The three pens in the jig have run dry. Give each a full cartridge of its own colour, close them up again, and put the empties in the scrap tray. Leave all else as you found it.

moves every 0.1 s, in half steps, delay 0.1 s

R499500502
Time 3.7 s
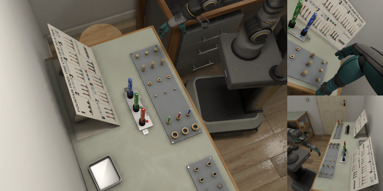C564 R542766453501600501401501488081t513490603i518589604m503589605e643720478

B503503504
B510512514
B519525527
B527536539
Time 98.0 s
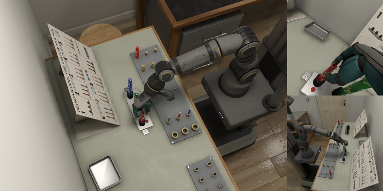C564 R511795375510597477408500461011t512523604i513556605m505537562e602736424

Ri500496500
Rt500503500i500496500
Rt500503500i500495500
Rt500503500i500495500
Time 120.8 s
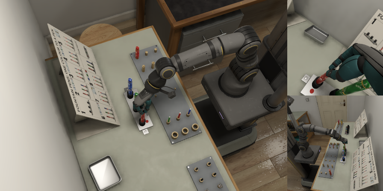C564 R512789374511597477408501461000t513530605i514544606m505537562e603736425

R498500499504500501500t500501500i500499500m500500499
R498500499507500504500t500499500i500501500m500500501
R501500498515500507500t500498500i500502500
R501498496520500508500t500497500i500502499
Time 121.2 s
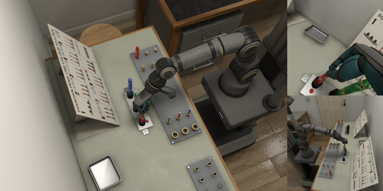C564 R512789374510597479408501461000t513530605i514545606m505537561e603736425

R501498496524500510500t500497500i499505500m500500501
R501498496526500512500t500496500i499507500
R501500498524500511500t500498500
R500500500520500508500t500501500
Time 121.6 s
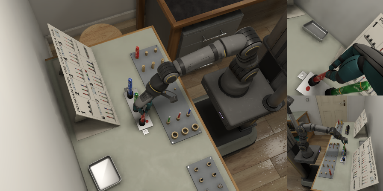C564 R512789374505599490408501461003t512526605i514546606m505537562e604736423

R500500500515500507500i499504500
R499500502510500503500
R499500502506500502500i500502500
hold
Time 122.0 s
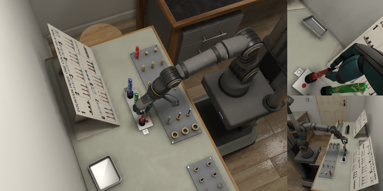C564 R512789374501600500408500461005t512526605i513551606m505537562e604736422

hold
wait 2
R498500499t500502500i500498500
R498498499t501506499i501495499m500499499
Rt500503500i500498500m500499500
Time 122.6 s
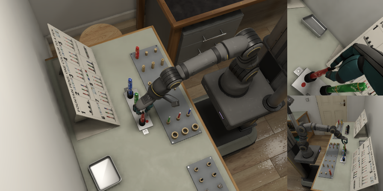C564 R512789374501600501408501461005t512527605i513551605m505537562e604736422

R498498499t500502499i500498499
Rt500505498i500495498m500500499
Rt501509497i502491497m500500497
Rt501507498i501494498
